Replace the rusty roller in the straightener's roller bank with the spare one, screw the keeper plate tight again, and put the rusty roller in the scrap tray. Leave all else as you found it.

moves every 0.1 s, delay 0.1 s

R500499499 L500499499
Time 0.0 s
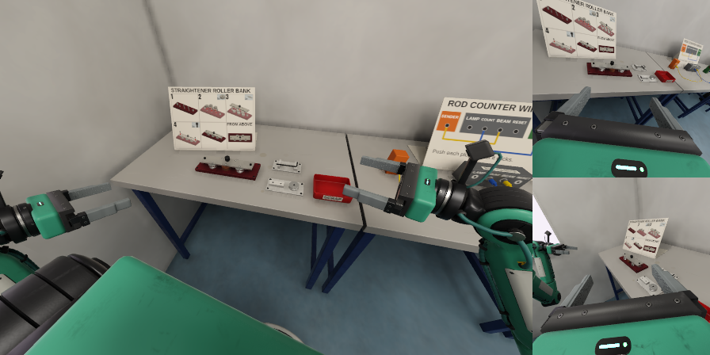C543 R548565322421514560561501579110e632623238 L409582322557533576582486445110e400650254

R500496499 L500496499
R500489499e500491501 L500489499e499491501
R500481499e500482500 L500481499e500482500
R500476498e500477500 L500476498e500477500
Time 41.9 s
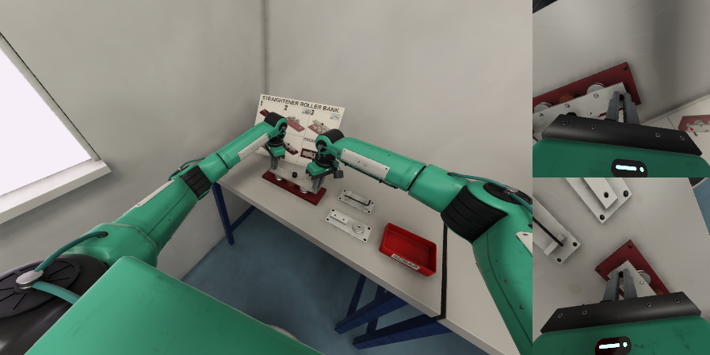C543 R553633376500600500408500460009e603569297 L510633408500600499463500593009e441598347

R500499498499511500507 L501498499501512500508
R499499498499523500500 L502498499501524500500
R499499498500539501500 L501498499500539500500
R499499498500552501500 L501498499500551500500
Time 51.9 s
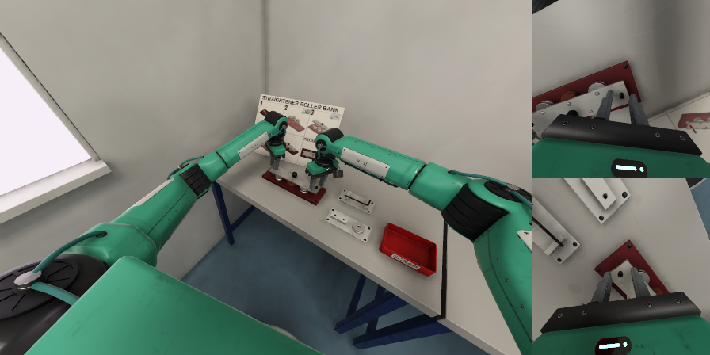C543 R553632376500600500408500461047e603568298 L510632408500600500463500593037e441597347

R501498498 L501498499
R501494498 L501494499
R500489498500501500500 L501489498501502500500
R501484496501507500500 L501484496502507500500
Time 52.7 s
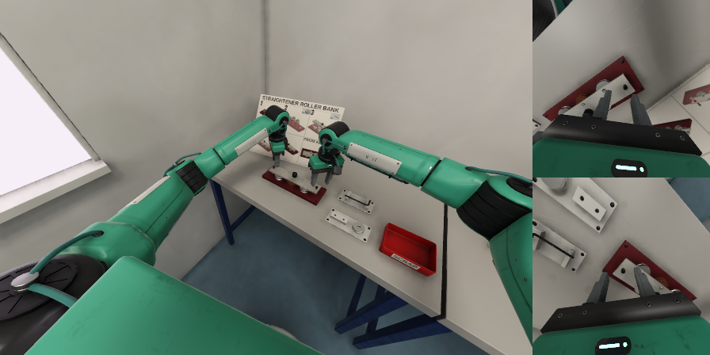C543 R556624371504600506400503506047e609564295 L513624404505600508511491599037e437594348

R510496483507545500500 L511495485510547499500
R511496483508546500500 L511496485511547501500
R510496483508547501500 L510496486512546502500
R510496483509547503500 L511496485513546503500
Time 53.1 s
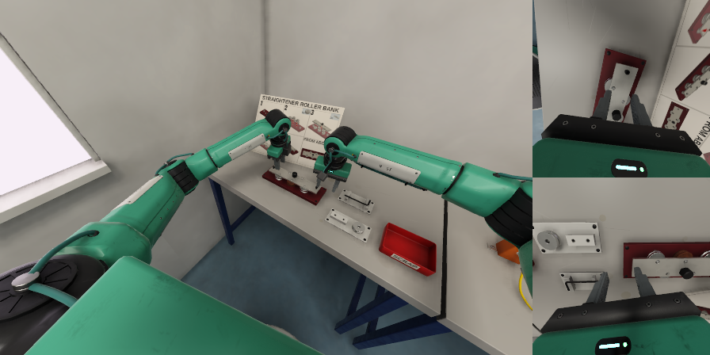C543 R560623364510599514427498568047e617563290 L518623399513597519571477566037e430594348

R510496483510546504500 L511495485514546504500
R510496483510545504500 L511495485515546506500
R510496483511546505500 L511495486516545507500
R510496483512546506500 L512497487517544508500
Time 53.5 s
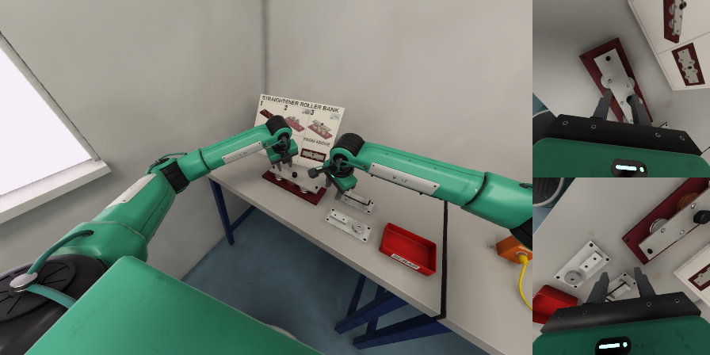C543 R564622357515596522486480597047e624564284 L523621393522593530597477501037e425591348

R511496484512544506500 L512499489518543509500
R509497485511539506500 L513504492517540510500
R507497487509532506500 L514508495515535509500
R505498492506520504500 L513508497511524506500
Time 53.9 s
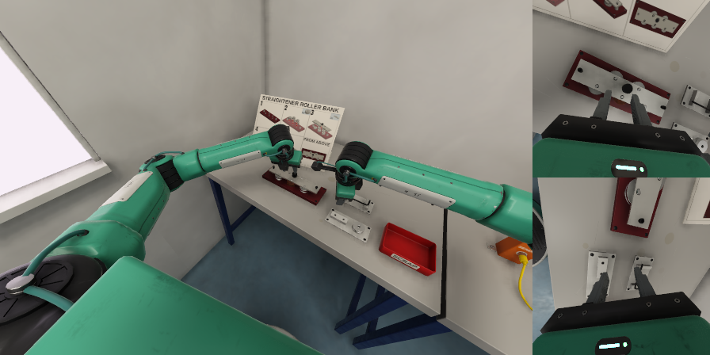C543 R567621352520594526535468588047e629567280 L528623391528588537586494449037e423589348

R502498496503509501500 L510507498507513503500
R500499498501503500500 L505503499503505501500
L501501499
hold
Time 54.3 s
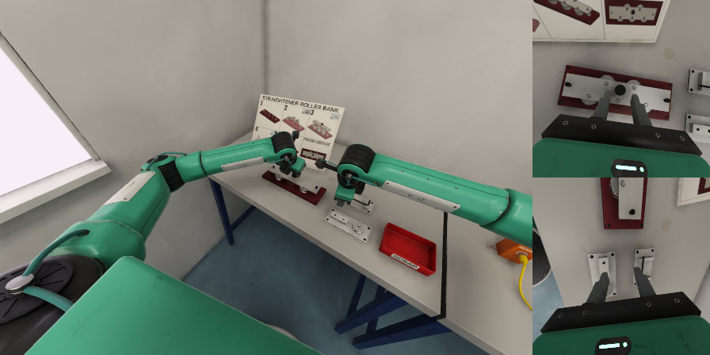C543 R568621352521594527543466584047e629568279 L530625390530587539579500439037e423589348

L500499499500500500500
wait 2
R500499499502507502500 L501502500
R499499500505517504500 L502507503
R499499501509529508500 L503512506
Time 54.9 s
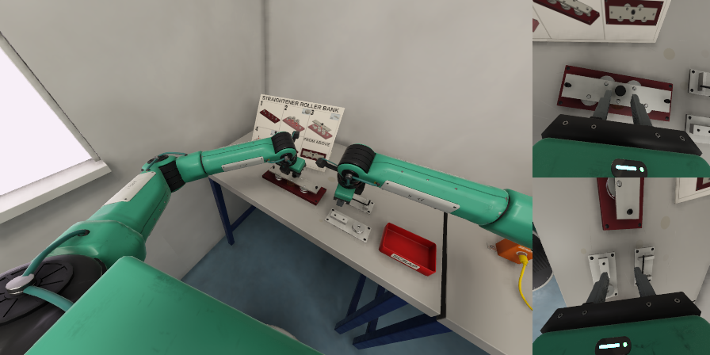C543 R568621352521594528553465577047e629569279 L531627391530587539580500439037e424590348

R499499501512539510500 L504513507
R499499501514544512500 L503511505
R498499501515545513500 L502507502
R498498501515546514500 L501503501
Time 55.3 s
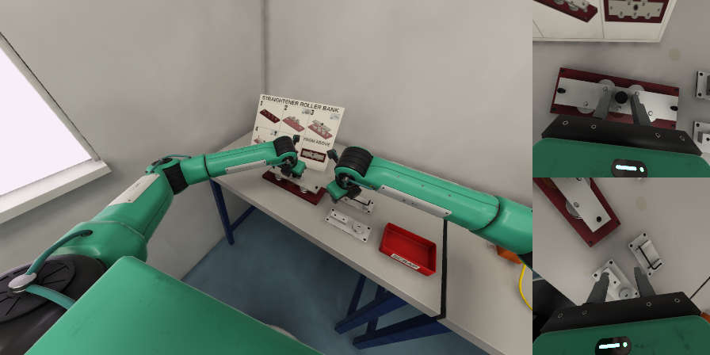C543 R567620353525591533594469515047e628576279 L532632394530587539579500439037e426592348

R498498501515546515500
R499499501516545515500
R499499501515541514500
R499499500512532511500
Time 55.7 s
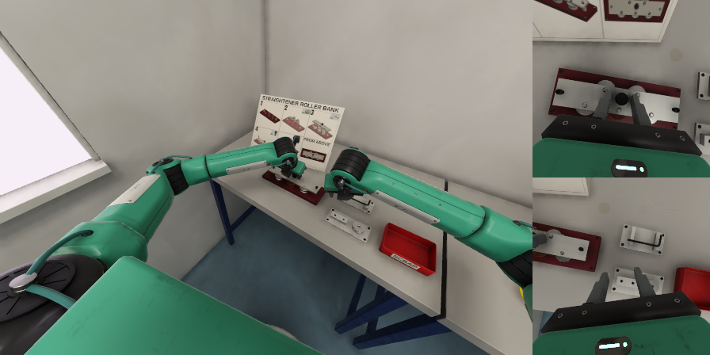C543 R567620354527589536589490456047e625585279 L532632394530587539580500439037e426592348

R499499500508521507500e496506501
R500499500504511503500
hold
hold
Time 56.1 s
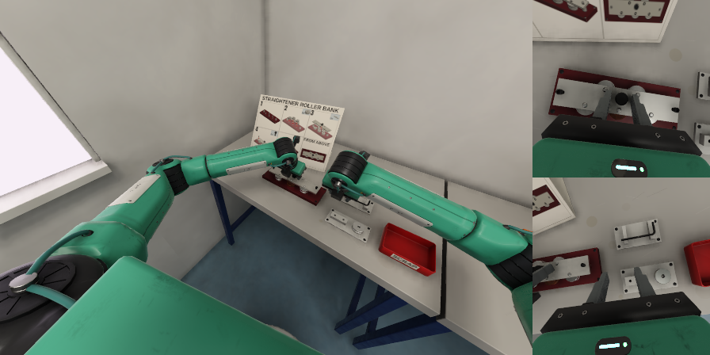C543 R567621354529588537579500438047e624587279 L532633394530587539580500439037e426592348

hold
L500499499500500500464
hold
hold
hold
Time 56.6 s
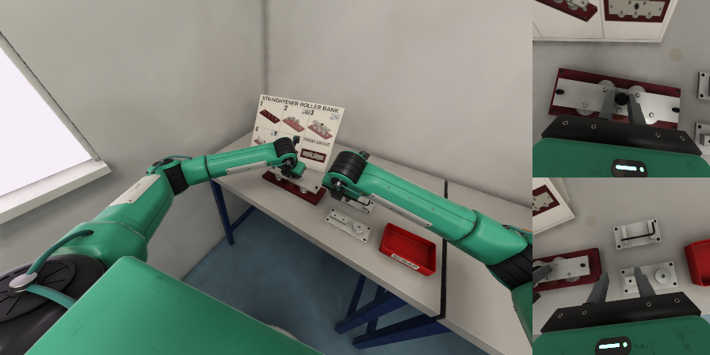C543 R567621354529588537579499439047e624587279 L532633394530587539580500439021e426592348

hold
L500497499
L500495499
L500490498
L499486499
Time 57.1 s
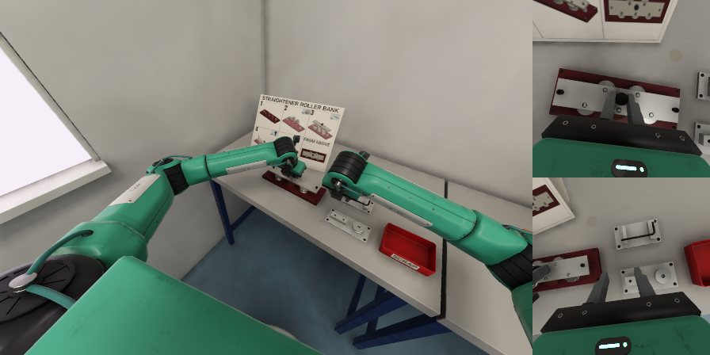C543 R567621354529588537579499439047e624587279 L532631394530587539580500439021e426592348

L493482502
R499499499 L485480506
R494499503 L472483512
R487500509 L461489518
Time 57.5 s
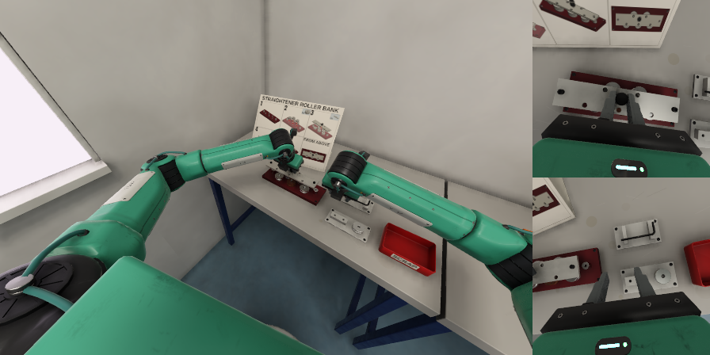C543 R565621355529588537579500438047e623587280 L523624398530587539579500439021e420588348

R476500519 L453494522
R467500528 L450497524
R461501533 L449498525
R460501535 L449498524
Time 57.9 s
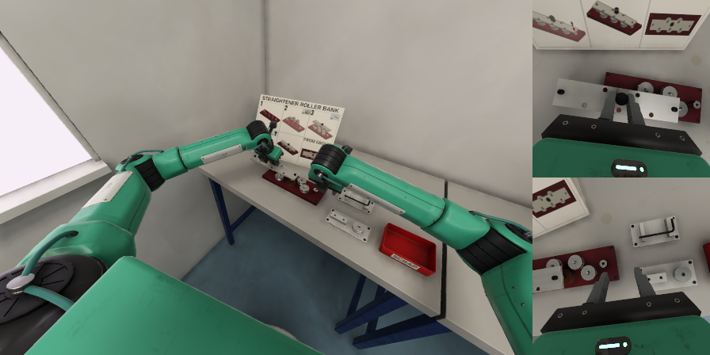C543 R551622368529588536579499438047e610586290 L503623409530587539579500439021e406586344

R460502535 L451498523
R461504535 L455498521
R464508533 L466498516
R469511531 L478498510
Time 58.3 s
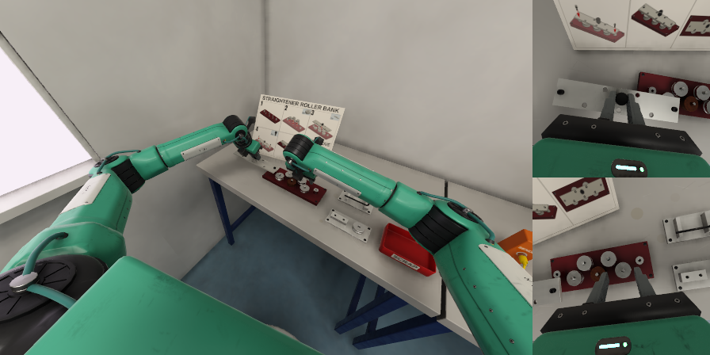C543 R537624381530588536579499438047e591584300 L487623417530587539579499439021e396584339

R478510523 L490497504
R486507515
R494503506
R499500501 L501498498
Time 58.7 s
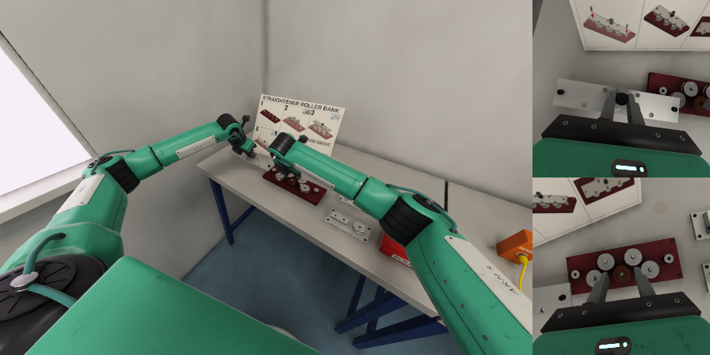C543 R530628389530588536579499438047e580584303 L484623418530587539579500439021e395583338

hold
hold
hold
R501503498
R501508498
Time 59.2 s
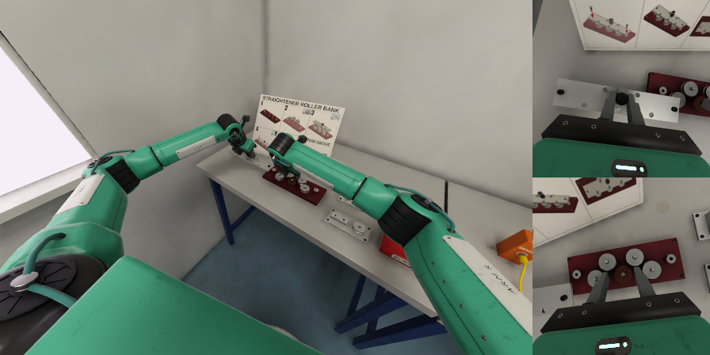C543 R530629389529588537579499439047e580584303 L484623418530587539579500439021e395583338

R501514499
R501518499500499501500
R501519499
R501516498
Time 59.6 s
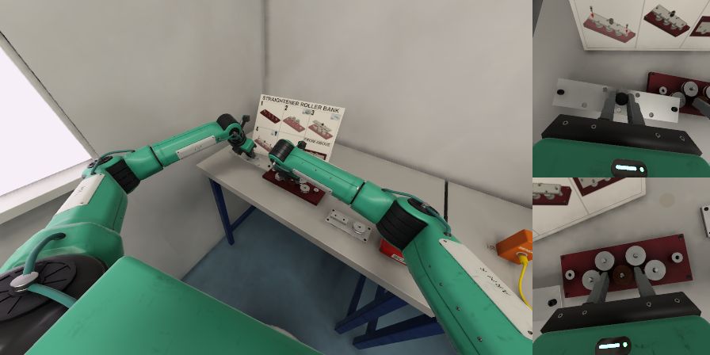C543 R530636389528588537579500439047e580588302 L484623418530587539579500439021e395583338

R500510498
R500506498
hold
hold
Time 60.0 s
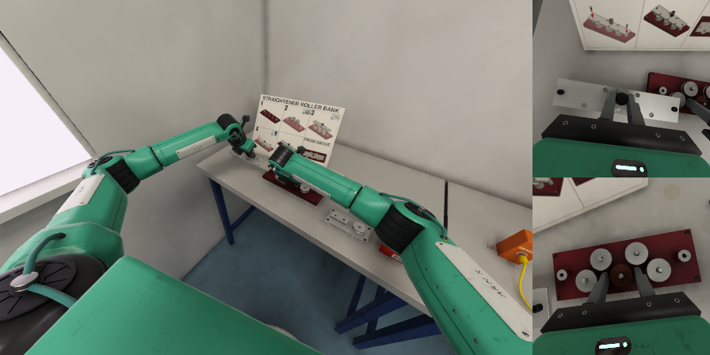C543 R530639389528588537579500439047e579589302 L484623418530587539579500439021e395583338

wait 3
R501498499
hold
hold
R501499498
hold
R501499498500500500460
R501499498500500500460
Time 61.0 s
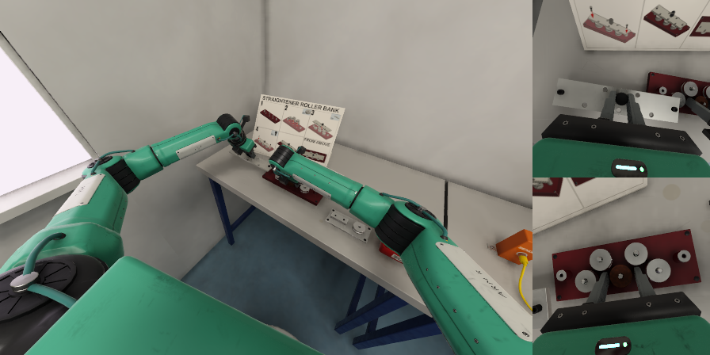C543 R530639389528588537579500439039e579589301 L484623418530587539579500439021e395583338

R501499499500500500460
hold
R500498499
R500495498
R501490498
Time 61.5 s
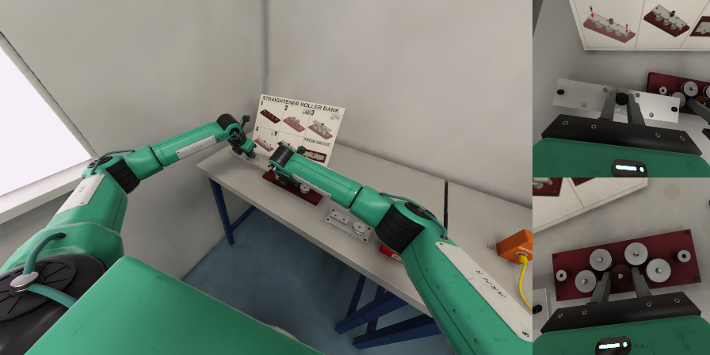C543 R530639389528589537579500439039e579589302 L484623418530587539579500439021e395583338

R503482497
R507476493
R519472484
R533472473
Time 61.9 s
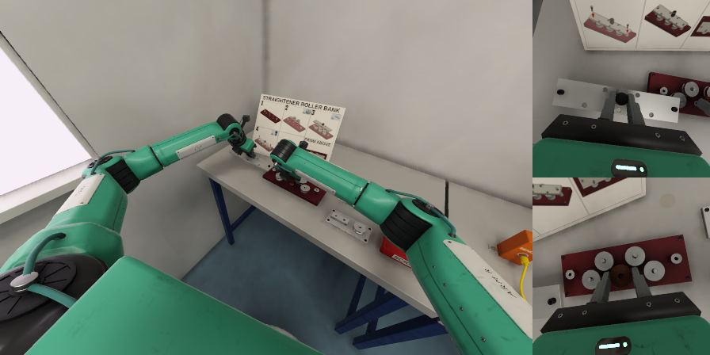C543 R534630386528588537580500439039e586586300 L484623418530587539579500439021e395583338

R541477466
R547486461
R550494458
R551499456500499499500
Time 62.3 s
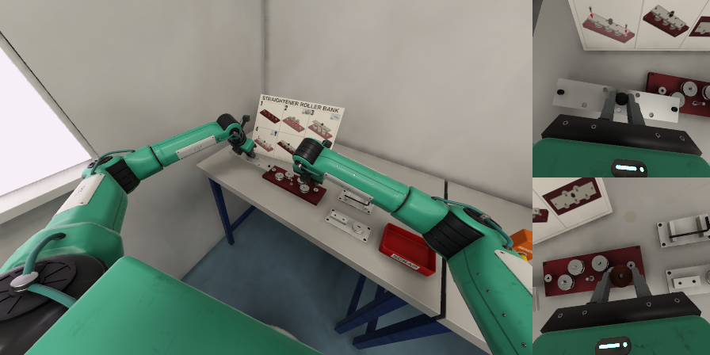C543 R552624371528588538580500440039e608586292 L484623418530587539579500439021e394583338

R551500455
R551500454
R551500454
R552501454
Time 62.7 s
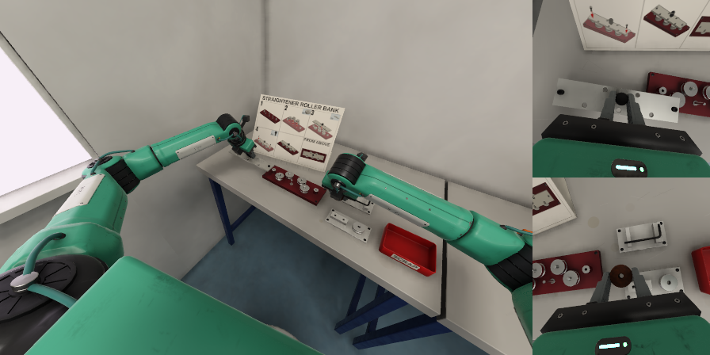C543 R576624350528588538580500440039e630587274 L484623418530587539579500439021e394583338

R552501454
R551501454499499500500
R551501454
R551502456e533489437
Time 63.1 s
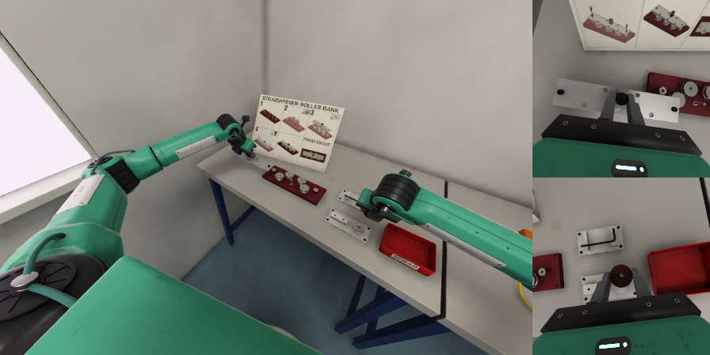C543 R595625333528588538581500441039e647586249 L484623419530587539579500439021e394583339

R549505458500500500500e527487437
R544508462
R533508472
R521507482
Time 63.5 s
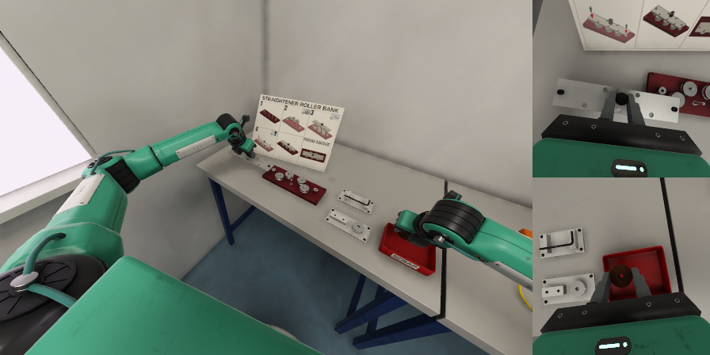C543 R614629318528588538581500441039e655581225 L484623419530587539579500439021e394584339

R510503492
R503501497
hold
hold
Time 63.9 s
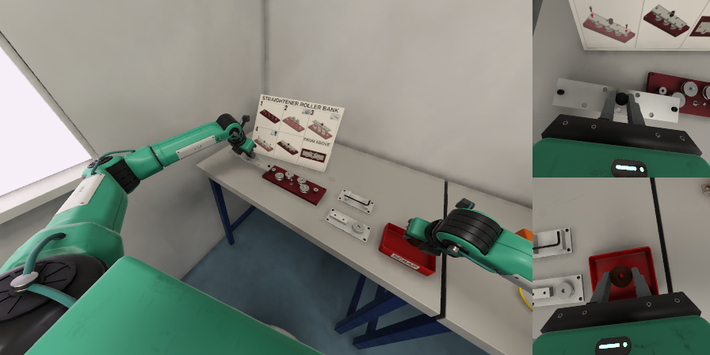C543 R616630316528588538581500441039e656581221 L484623419530587539579500439021e394583339

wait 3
R499499500
hold
R499499499
hold
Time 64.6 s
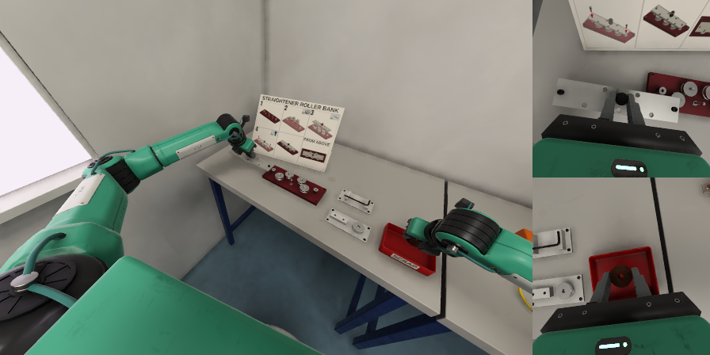C543 R615630316528588538581500441039e656581221 L484623419530587539579500439021e394583339

hold
R499504498
R498510497
R498517497
R499522498
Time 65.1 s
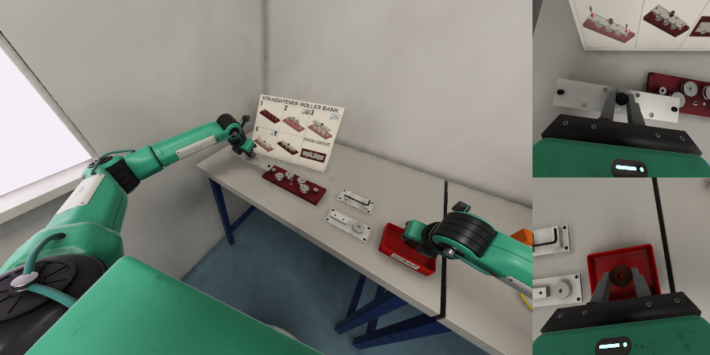C543 R615635316528588538581500441039e656583221 L484623419530587539579500439021e394583339

R499521498
R499516498
R500510499
R500505499
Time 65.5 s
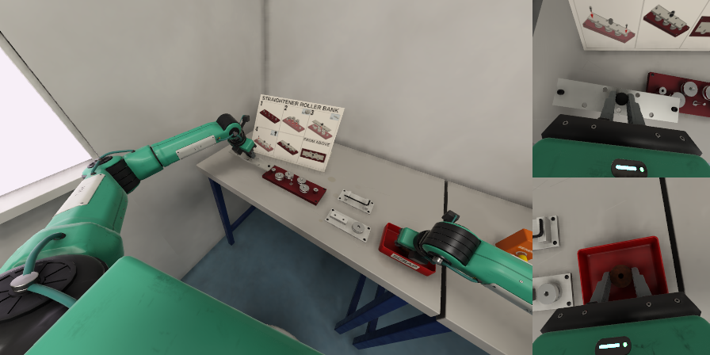C543 R615642316528588538581500441039e655586221 L484623419530587539579500439021e394583339

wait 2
R500499499
hold
R500499499500500500510
R500499499500500500508
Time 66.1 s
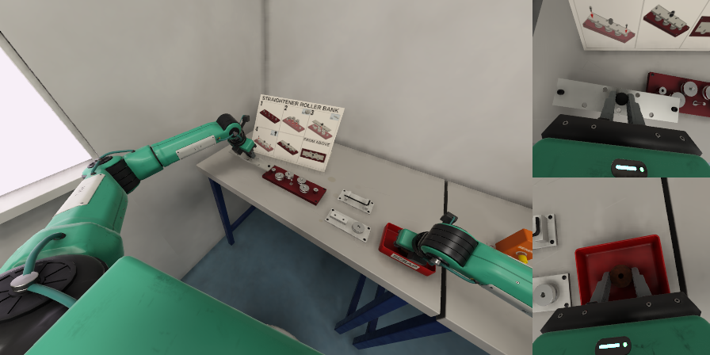C543 R615643316528588538581500441041e655586221 L484623419530587539579500439021e394583339

hold
hold
R499498499
R499493498
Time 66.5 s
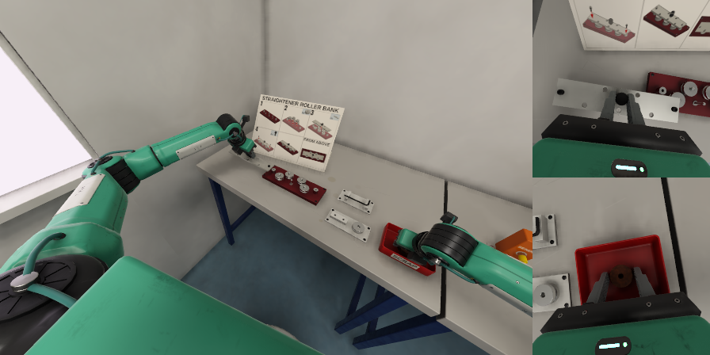C543 R615642316528588538581500441047e655586221 L484623419530587539579500439021e394584339

R499487499
R497478501e502491506
R491471505e500490515
R479471512
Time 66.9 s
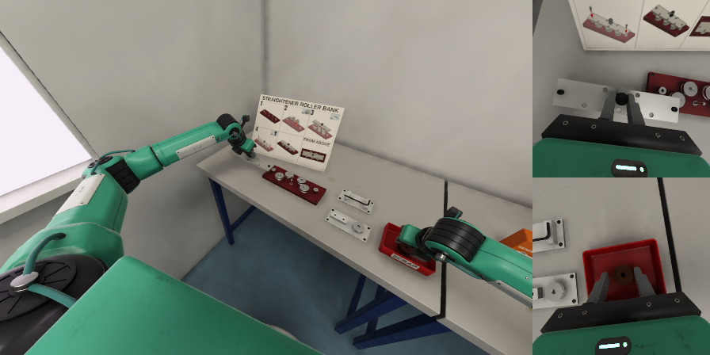C543 R613634317528588538581500441047e655583223 L484623419530587539579500439021e394583339

R468477518500501500500
R459486524500502500500
R454493527
R455501526500501500500
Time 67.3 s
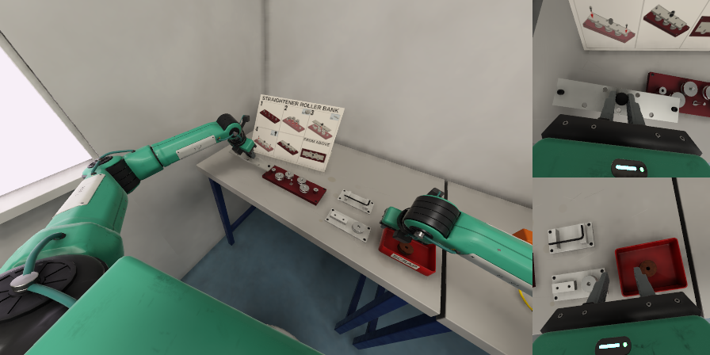C543 R597627327528588537580500440047e649586243 L484623419530587539579500439021e394583339

R460507522500502500500e475512545
R470509515e480509532
R481507510e487506519
R492504503
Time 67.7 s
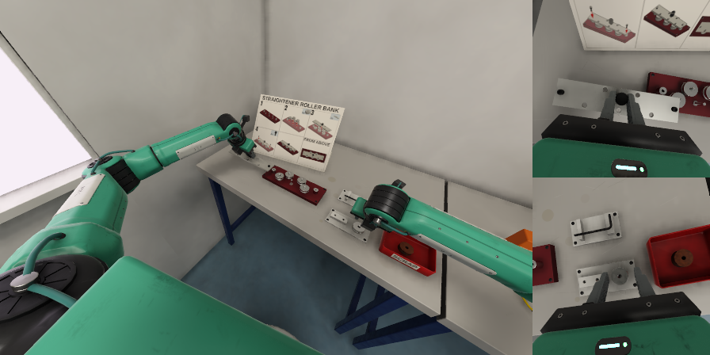C543 R584631335529588536579499438047e641590258 L484623419530587539579500439021e394583338

R498501500
hold
hold
hold
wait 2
